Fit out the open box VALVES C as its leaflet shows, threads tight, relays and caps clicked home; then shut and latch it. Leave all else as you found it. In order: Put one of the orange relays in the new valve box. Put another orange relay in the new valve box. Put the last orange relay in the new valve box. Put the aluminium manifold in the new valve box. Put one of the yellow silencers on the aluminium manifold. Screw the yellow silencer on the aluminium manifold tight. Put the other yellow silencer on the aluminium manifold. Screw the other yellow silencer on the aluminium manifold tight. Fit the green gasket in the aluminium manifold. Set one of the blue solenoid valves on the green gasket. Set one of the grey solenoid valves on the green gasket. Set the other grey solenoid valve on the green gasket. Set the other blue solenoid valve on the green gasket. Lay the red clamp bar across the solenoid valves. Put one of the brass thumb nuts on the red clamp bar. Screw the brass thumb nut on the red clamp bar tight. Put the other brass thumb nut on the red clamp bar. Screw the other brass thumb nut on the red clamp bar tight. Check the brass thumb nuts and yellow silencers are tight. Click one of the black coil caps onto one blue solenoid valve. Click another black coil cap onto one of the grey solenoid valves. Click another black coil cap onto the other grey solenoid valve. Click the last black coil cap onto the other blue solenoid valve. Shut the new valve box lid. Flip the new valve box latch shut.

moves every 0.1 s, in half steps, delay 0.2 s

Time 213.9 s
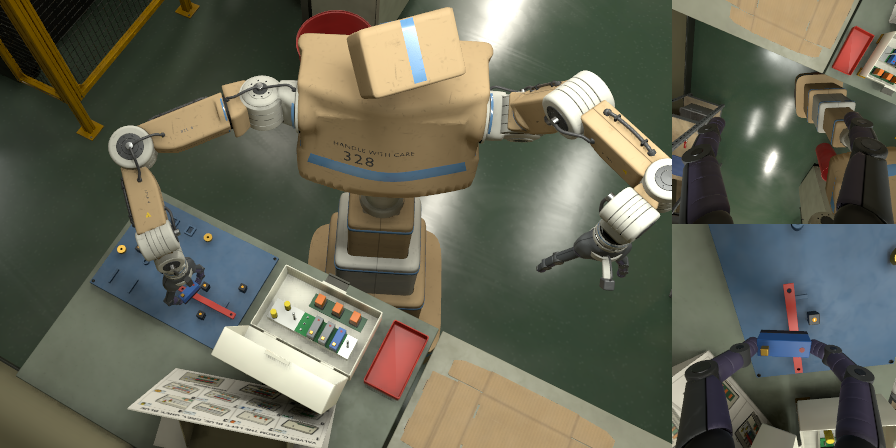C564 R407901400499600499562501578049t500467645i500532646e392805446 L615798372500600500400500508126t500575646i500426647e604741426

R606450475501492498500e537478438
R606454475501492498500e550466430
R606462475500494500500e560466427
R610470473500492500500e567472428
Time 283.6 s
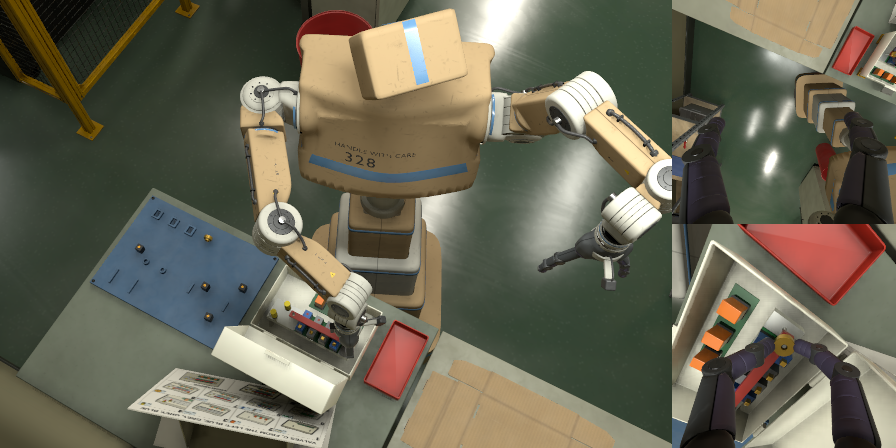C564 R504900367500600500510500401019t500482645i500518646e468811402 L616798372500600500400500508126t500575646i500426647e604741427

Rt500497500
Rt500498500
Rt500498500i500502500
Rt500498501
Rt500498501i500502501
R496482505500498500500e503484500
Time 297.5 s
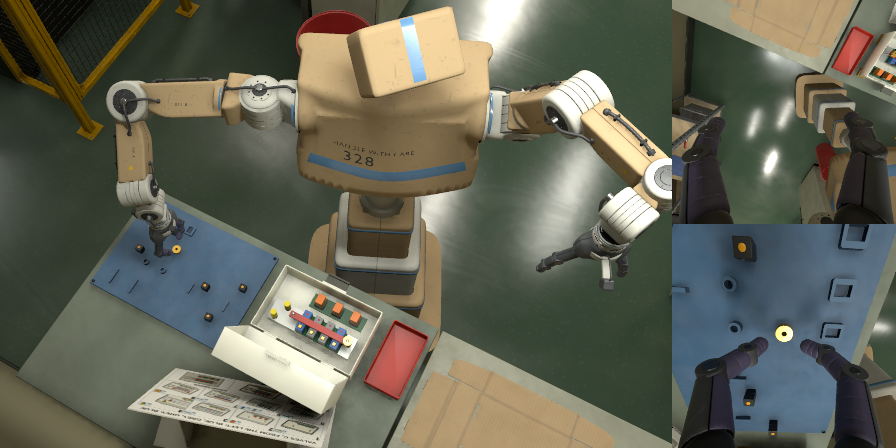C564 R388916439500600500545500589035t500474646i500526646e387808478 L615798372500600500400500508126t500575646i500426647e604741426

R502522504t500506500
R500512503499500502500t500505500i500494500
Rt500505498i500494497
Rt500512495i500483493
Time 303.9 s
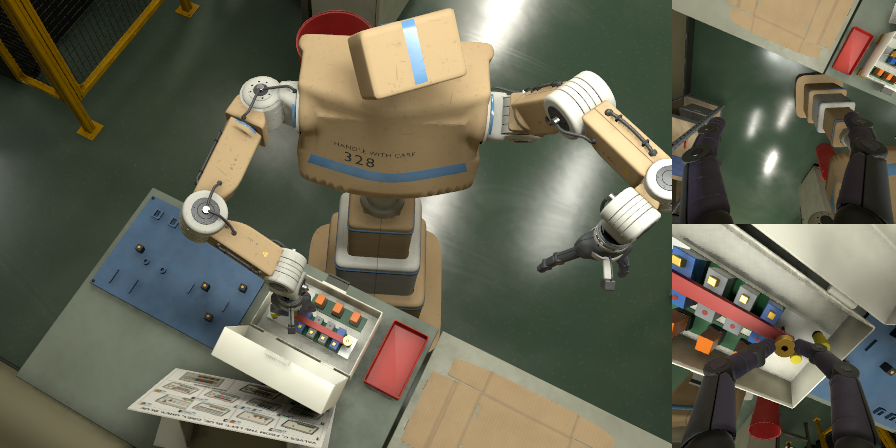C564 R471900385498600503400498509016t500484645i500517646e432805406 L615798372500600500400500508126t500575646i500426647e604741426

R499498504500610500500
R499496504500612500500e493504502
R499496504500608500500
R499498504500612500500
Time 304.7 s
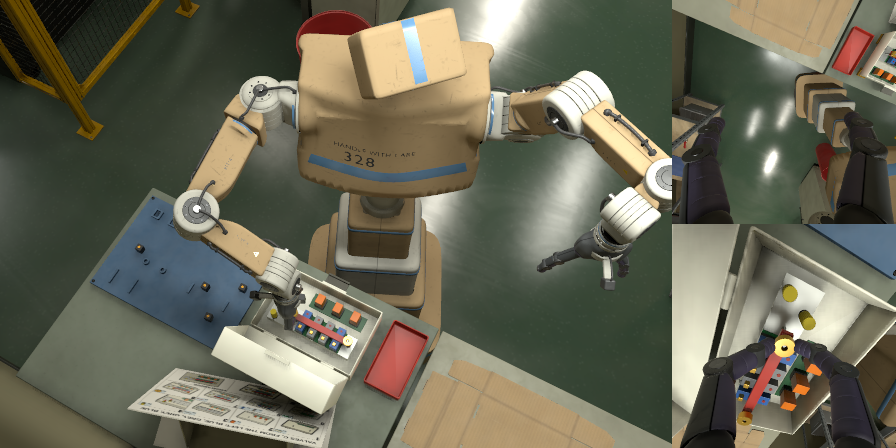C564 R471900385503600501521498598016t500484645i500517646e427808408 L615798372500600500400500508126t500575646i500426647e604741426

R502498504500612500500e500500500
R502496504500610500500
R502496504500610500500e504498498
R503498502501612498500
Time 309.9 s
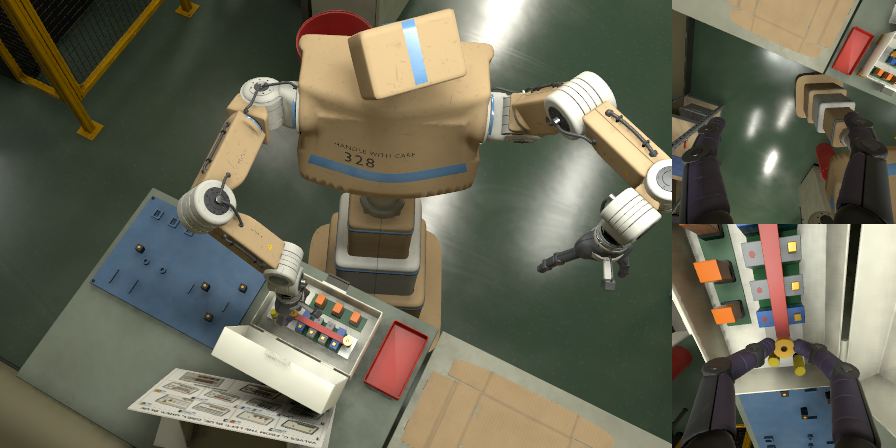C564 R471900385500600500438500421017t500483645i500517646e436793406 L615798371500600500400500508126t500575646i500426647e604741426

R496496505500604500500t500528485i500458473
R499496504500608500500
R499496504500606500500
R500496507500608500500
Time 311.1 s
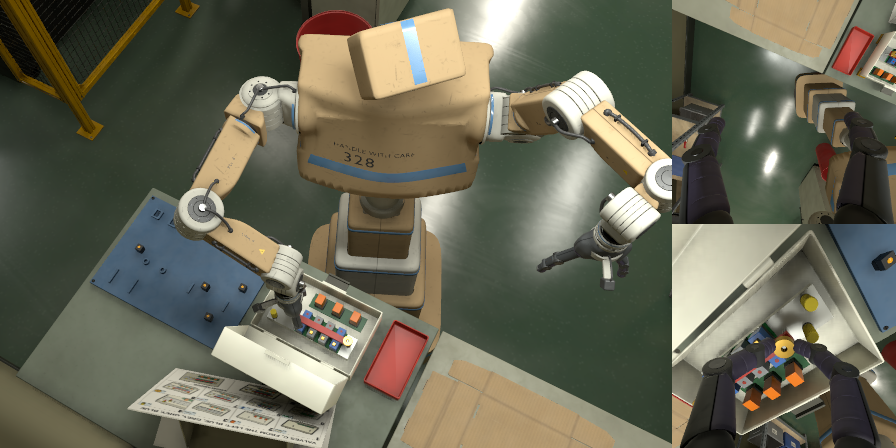C564 R470900385500600500474500597016t500484645i500516646e430804407 L615798372500600500400500508126t500575646i500426647e604741427

R505496504500608500500e504506498
R504496501500608500500e508492496
R504496501500606500500
R504496501500608500500e504500498
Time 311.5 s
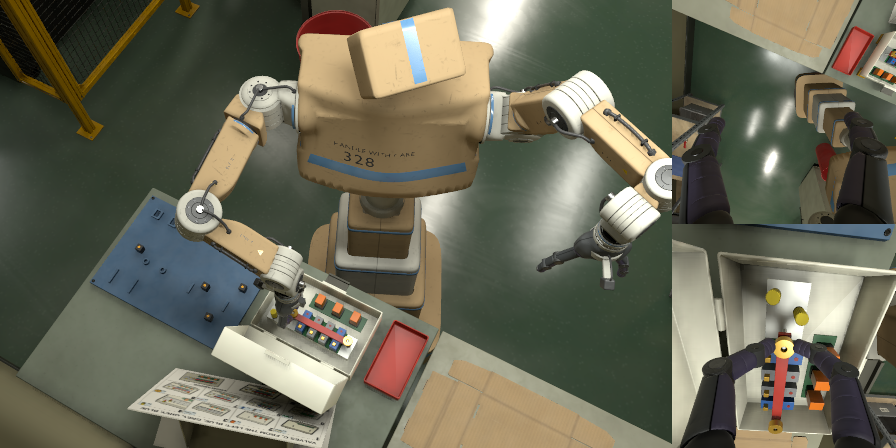C564 R470900385499600500551500586016t500484645i500516646e429807408 L615798372500600500400500508126t500575646i500426647e604741426

R503496500498610499500
R503496500498608499500e501506498
R503496500500606500500e504494498
R501496498500608500500
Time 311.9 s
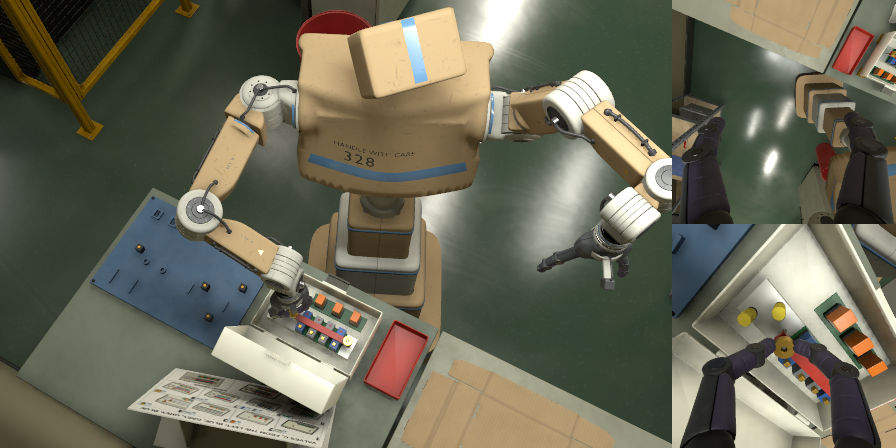C564 R471900386500600500597500522016t500484645i500516646e429807408 L615798372500600500400500508126t500575646i500426647e604741426

R501496498500608500500e500504500
R500496497500608500500e500498500
R498496499499606502500
R498496499499608502500e499506502
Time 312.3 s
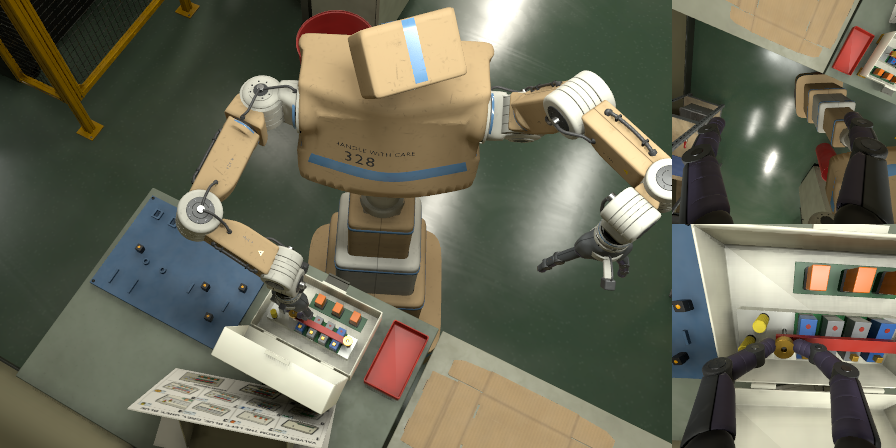C564 R471900385500600501584500446016t500484645i500516646e429807408 L615798372500600500400500508126t500575646i500426647e604741426

R498496499497608500500e500494500
R497496500497600500500t500522489i500467482
R496496502500564500500t500508497i500488496
R496496502500518500500t500499500i500501500
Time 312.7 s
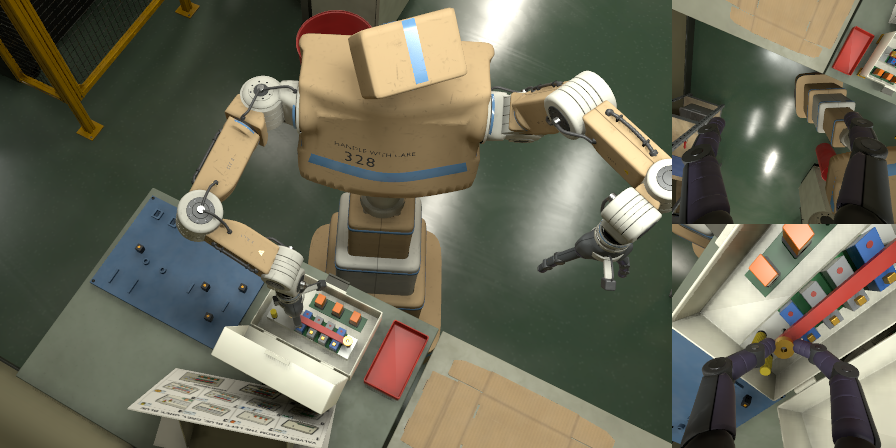C564 R472900385500600500520500402016t500484645i500516646e429807408 L615798372500600500400500508126t500575646i500426647e604741426

R496496502500462500500t500497500i500503500e504488498
R498496503500422500500t500496500i500504500
R499496502500426500500
R500498503500450500500
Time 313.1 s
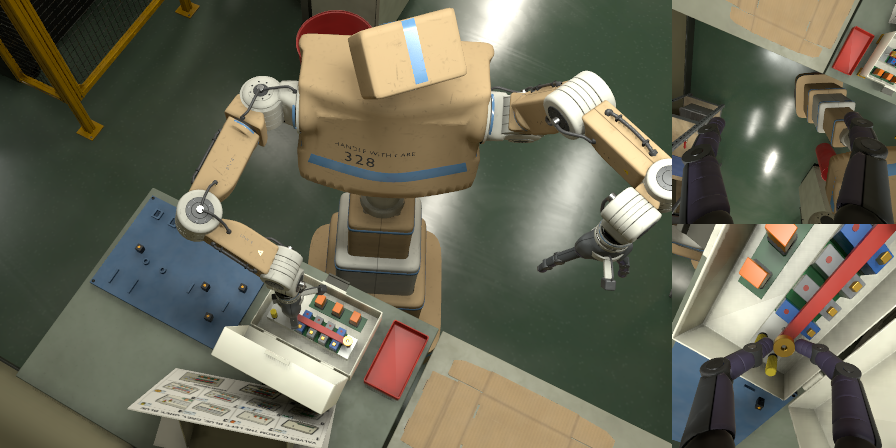C564 R471900385500600500523500403022t500480645i500519646e429807408 L615798372500600500400500508126t500575646i500426647e604741426

R500498503500462500500t500498500i500503500
R500498503500466500500t500498500i500503500
R499496502500466500500t500498501
R499496502500460500500t500498501
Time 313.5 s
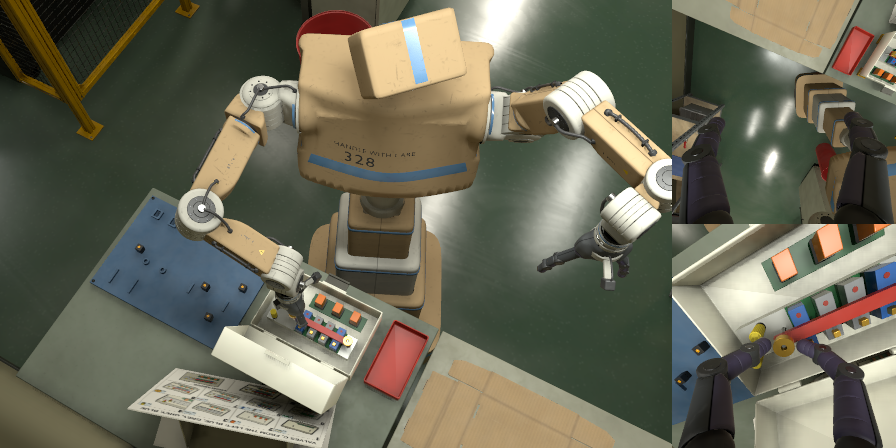C564 R471900385500600500558500419028t500478645i500522646e429805407 L615798372500600500400500508126t500575646i500426647e604741426

R500498503500436500500e509486494
R500498503500410500500i500501500
R499496502498398499500
R499498504500394500500e508482496
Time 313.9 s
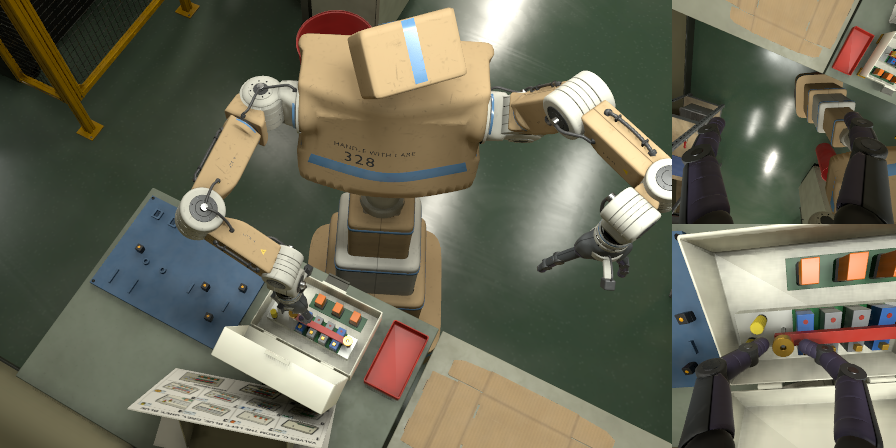C564 R471900385500600501586501449032t500476646i500524646e430803407 L615798372500600500400500508126t500575646i500426647e604741426

R500498503500394500500
R500498503500394500500
R499496502500396500500e510480497
R499496502500396500500
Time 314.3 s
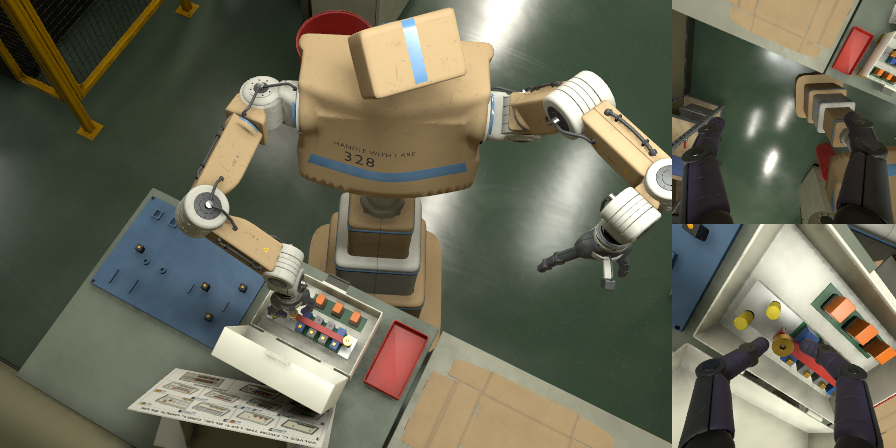C564 R471900385500600500596500527033t500475646i500525646e432800406 L615798372500600500400500508126t500575646i500426647e604741426

R500498503500396500500
R499498504500396500500e507496498
R498496503500394500500
R499498502500396500500e501502498
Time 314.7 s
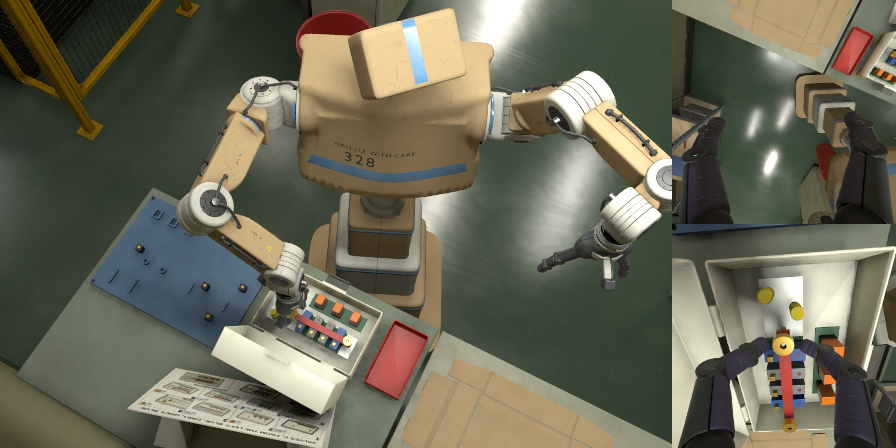C564 R471900385499600500547500588033t500475646i500525646e434796406 L615798372500600500400500508126t500575646i500426647e604741426

R500498503498394499500
R500498503498394499500e503502500
R499498502500396500500
R499496502500396500500e500504500
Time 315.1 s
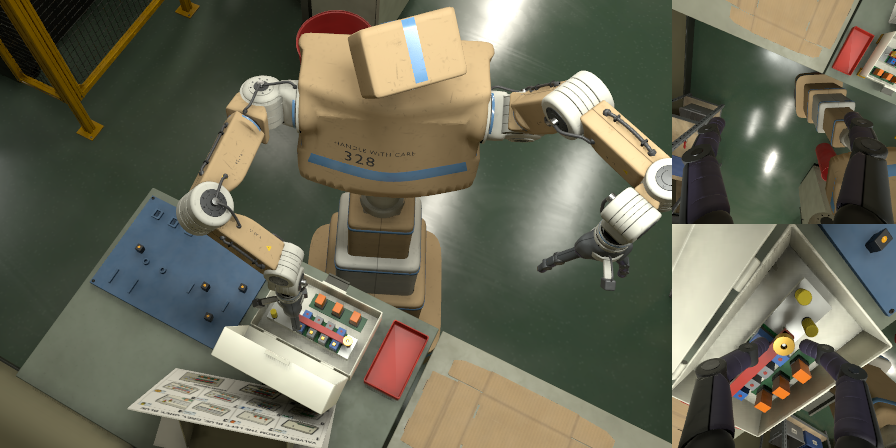C564 R471900385500600500469500595033t500475646i500525646e434795406 L615798372500600500400500508126t500575646i500426647e603740426

R500496503500396500500
R499498504500396500500e500500500
R498498503500396500500e494506501
R498498503500396500500
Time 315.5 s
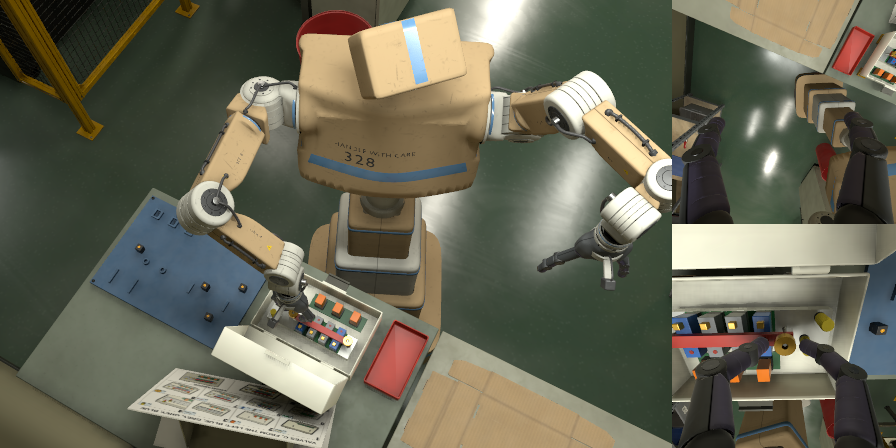C564 R471900385500600500410500544033t500475646i500525646e435795406 L615798372500600500400500508126t500575646i500426647e604741426

R499498502500396500500e501504498
R500498503500396500500t500506500i500495500
R500498503498396499500t500512500i500489500
R499496502498404499500i500489500
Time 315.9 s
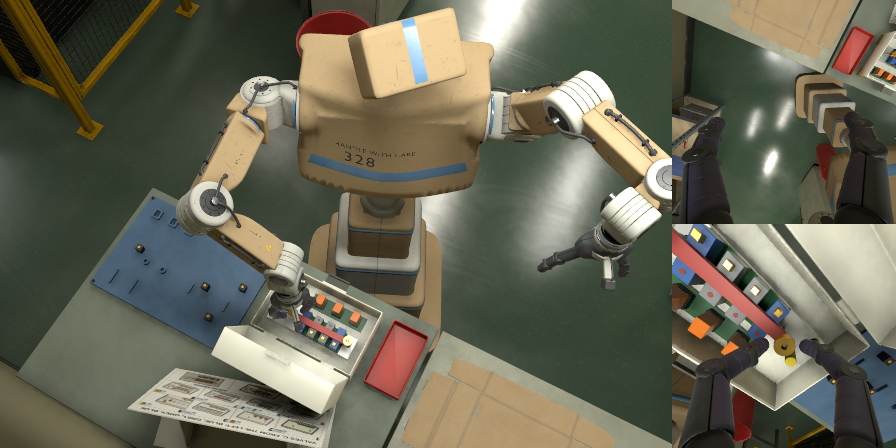C564 R471900385500600500406500466033t500475646i500525646e434795406 L615798372500600500400500508126t500575646i500426647e604741426

R499496502500440500500t500504499i500494499
R499498502500478500500t500514493i500480490
Rt500524486i500465480
Rt500528484i500462476
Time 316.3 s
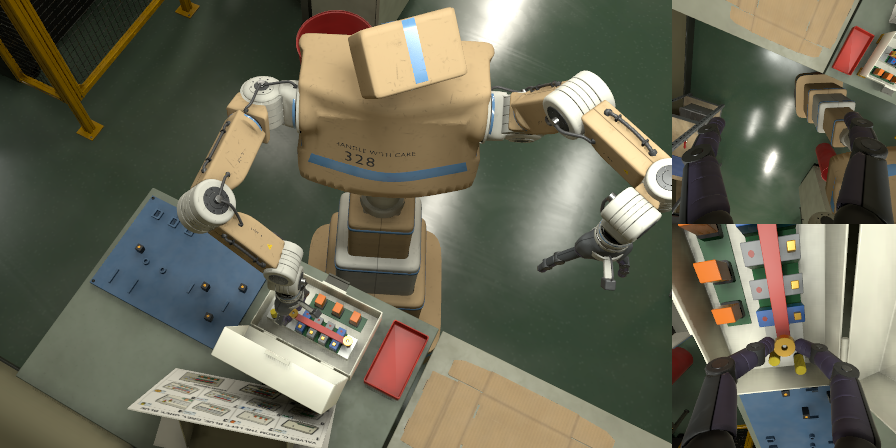C564 R471900385500600499439500421020t500482647i500518647e436793406 L616798372500600500400500508126t500575646i500426647e604741426

R498496503500502500500t500528484i500461476
Rt500528484i500461475
R499496502500524500500
R499496502500566500500
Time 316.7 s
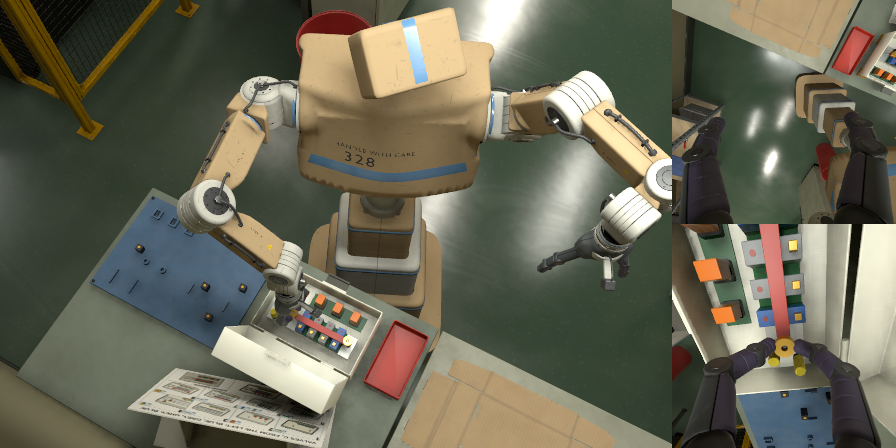C564 R471900385500600500439500421016t500484645i500517646e436793406 L615798372500600500400500508126t500575646i500426647e604741426

R499496502500596500500
R498496503500606500500
R499496504500606500500
R499496504500604500500
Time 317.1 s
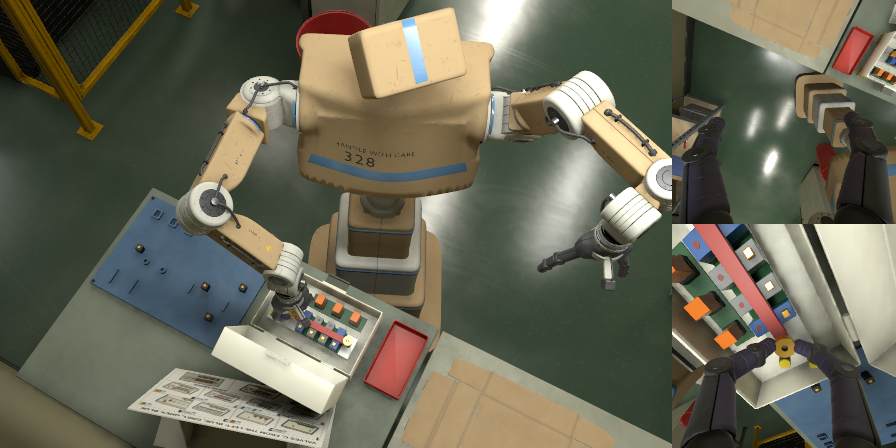C564 R471900385500600500407500463016t500484645i500517646e434795406 L615798372500600500400500508126t500575646i500426647e604741426

R499496504500604500500
R499496504500604500500e494512501
R499496504500606500500
R501496506500606500500
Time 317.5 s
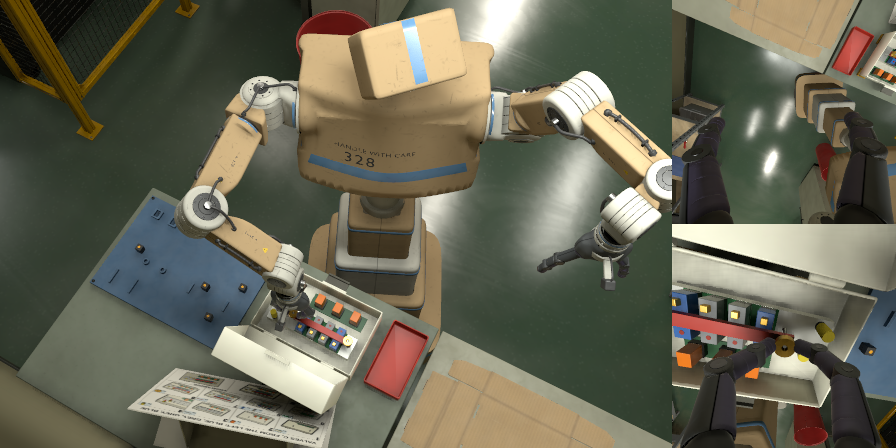C564 R471900385500600500408500540016t500484645i500517646e432800407 L615798372500600500400500508126t500575646i500426647e604740426

R501496506500606500500
R502496504500604500500
R502496504500606500500
R502496504500604500500
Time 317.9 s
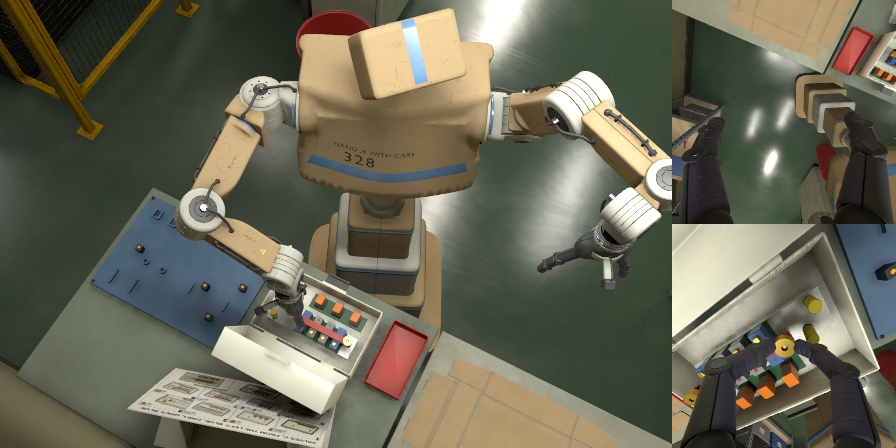C564 R471900385500600500466500594016t500484645i500517645e430803407 L615798372500600500400500508126t500575646i500426647e604741426

R502496504500606500500e499512502
R502496504500604500500e504498498
R503496502500604500500e503498500
R503496502500606500500
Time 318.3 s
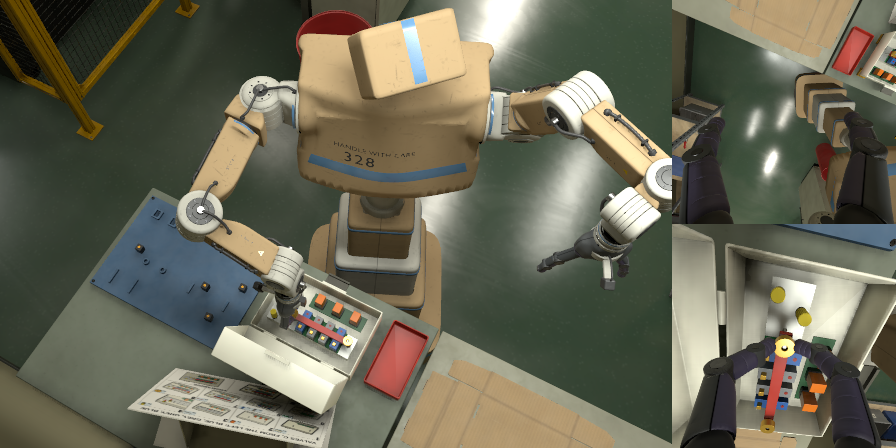C564 R471900385499600500543500590016t500484645i500517645e429807408 L615798372500600500400500508126t500575646i500426647e604741426

R503496502500608500500e503496500
R503496502500606500500
R503496502498606499500e500498500
R502496501498604499500e501496498
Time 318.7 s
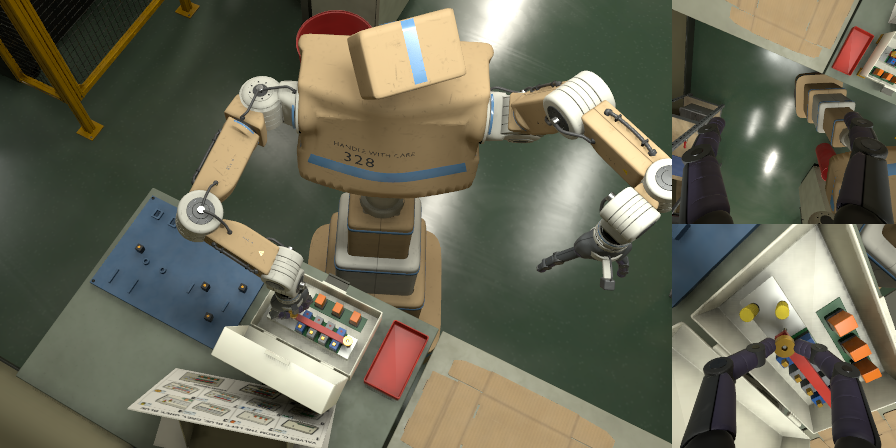C564 R471900385499600501595500531016t500484645i500517645e429807408 L615798372500600500400500508126t500575646i500426647e604741426

R502496501500606500500
R502496501500604500500e504498498
R502496501500606500500
R500496500500604500500e500506500
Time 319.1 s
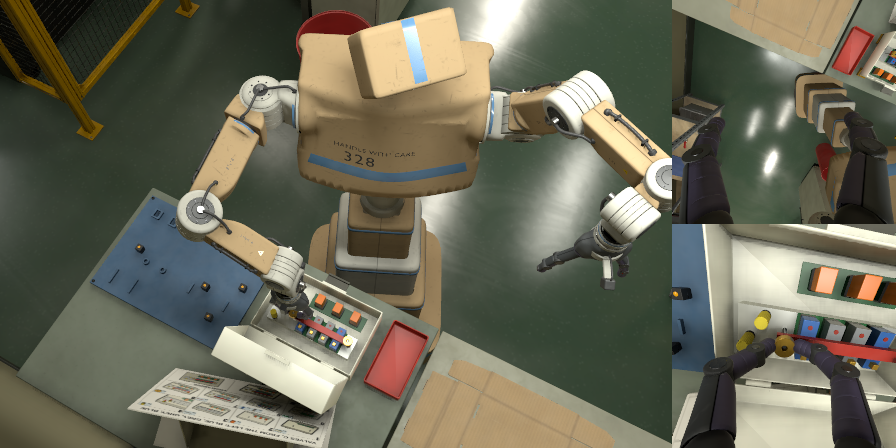C564 R471900385500600501588500453016t500484645i500517645e429807408 L615798372500600500400500508126t500575646i500426647e604741426

R500496500498606499500e497498500
R500496500500608500500
R500494500500582500500t500515493i500478490e499506502
R499496502500542500500t500501500i500499500
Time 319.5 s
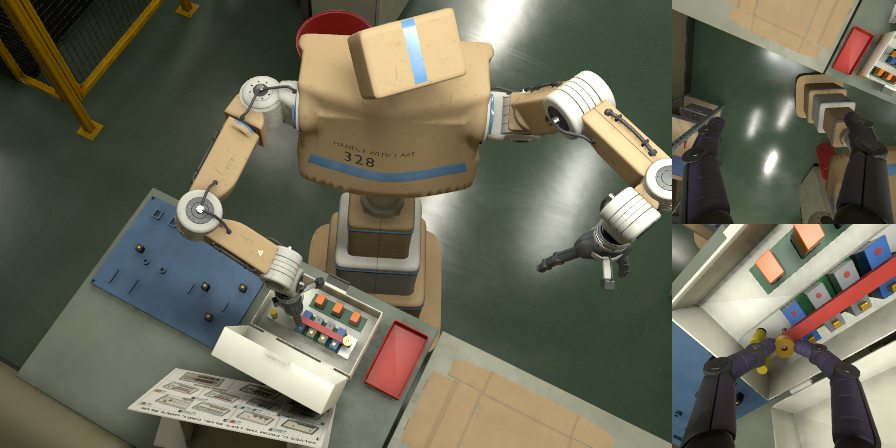C564 R471900385500600500529500404016t500484645i500517645e429807408 L615798372500600500400500508126t500575646i500426647e604741426

R499496502500502500500t500498500i500502500
R500496503500480500500t500497500i500504500
R500496503500468500500t500495500i500506500
R499498504500464500500t500494500i500506501
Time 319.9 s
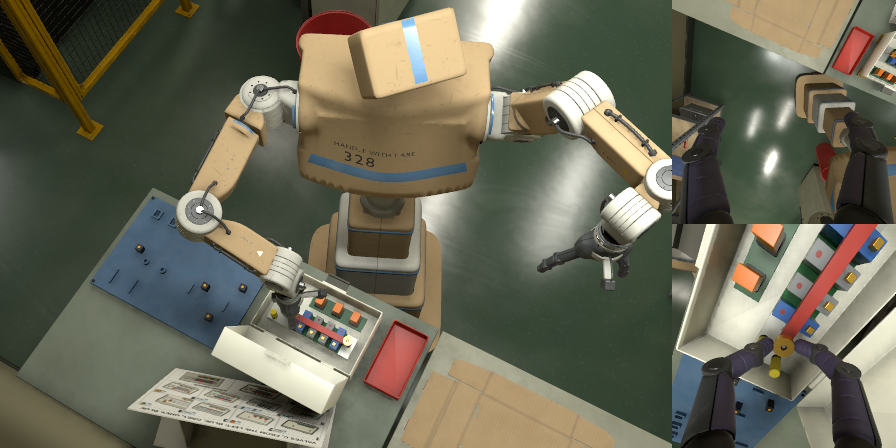C564 R471900385500600500505500400021t500481646i500518646e429808408 L615798372500600500400500508126t500575646i500426647e604741426

R498498503500464500500i500504501
R499498502498464499500t500498500
R499498502498466499500e505486496
R499496504500466500500
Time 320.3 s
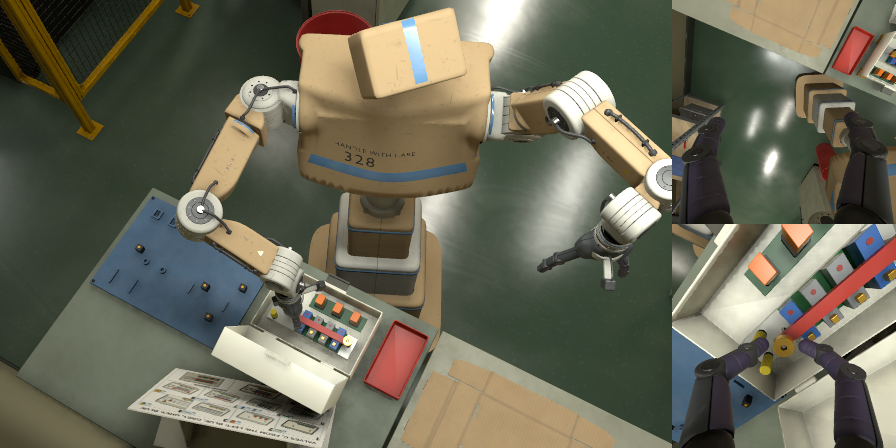C564 R471900385501600501532500405033t500475646i500524646e429807408 L615798372500600500400500508126t500575646i500426647e604741426

R499496504500464500500
R500498503500466500500
R499498502500466500500
R499498502500466500500
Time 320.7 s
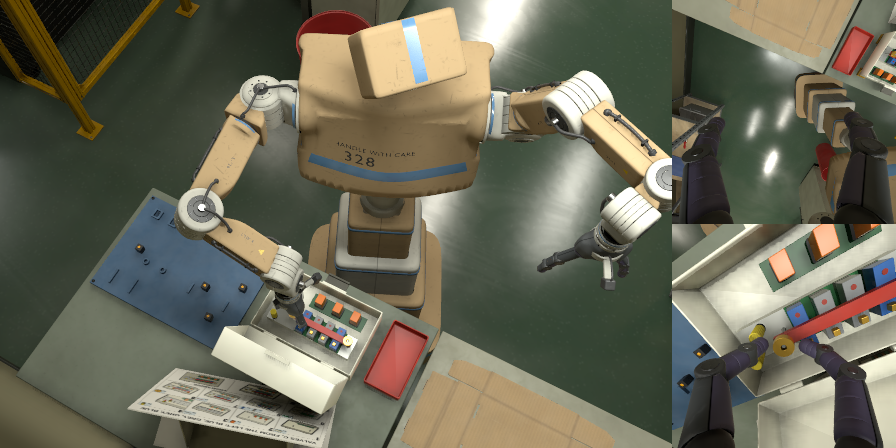C564 R471900385501600500555500417033t500475646i500524647e429805407 L615798372500600500400500508126t500575646i500426647e604740426

R500498503500450500500
R500498503500420500500
R498496503500402500500
R499496502498398499500
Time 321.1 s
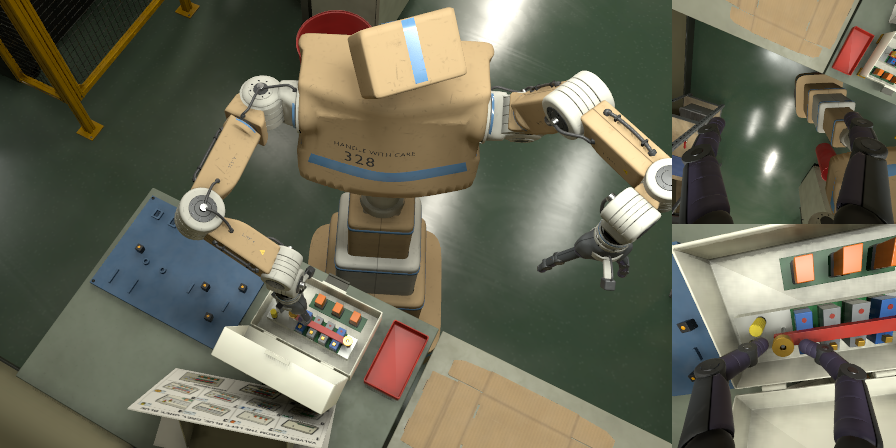C564 R471900385500600501582500442033t500475646i500524647e430804407 L615798372500600500400500508126t500575646i500426647e604740426

R500498503498394499500e515482496
R500498503500394500500
R500496503500396500500
R500496503500394500500
